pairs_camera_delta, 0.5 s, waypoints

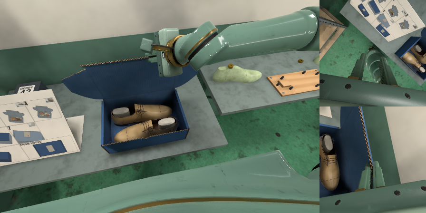R -31 -154 458, -56 -18 81, -13 -94 -30, 5. L -489 65 183, -4 39 92, 76 -59 29, 30. Base. Head -12 57. Camera 671, 0 -54 -84

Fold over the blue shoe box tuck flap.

R: position x=+2 y=+14 z=+9 rotation rx=+12.1 ry=-1.8 rz=+1.3 grip=+1 | L: position x=+0 y=-1 z=+1 | base forward=+0 left=+0 turn_left=+0.0 | head pan=-0.1 tilt=-0.1
